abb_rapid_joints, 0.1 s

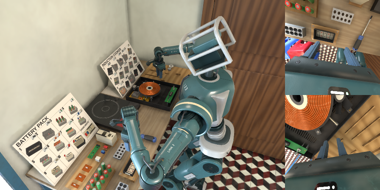R joints 77 71 -83 100 -96 89 -26, 432 -401 892, -4 -4 -100, 81 -59 0, 28. L joints 61 81 -52 134 -87 99 52, 312 312 970, 0 -1 -100, 1 -100 1, 80. Torso joints 373. Base. Camera -57 912 1856, 34 -69 -64, -91 -41 -4
T_ROB_R: MoveAbsJ [77.4,71.2,-83.1,99.5,-96.1,88.6,-25.8], vmax, fine, tool0;
T_ROB_R: g_MoveTo 27.6;
T_ROB_L: MoveAbsJ [60.8,80.9,-52.2,133.6,-86.8,99.2,51.9], vmax, fine, tool0;
T_ROB_L: g_MoveTo 80.0;
Set_torso [373.0];
Set_base [0.0,0.0,0.0];

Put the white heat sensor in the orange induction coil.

T_ROB_R: MoveAbsJ [76.8,74.7,-82.6,94.4,-96.8,88.0,-41.9], vmax, fine, tool0;
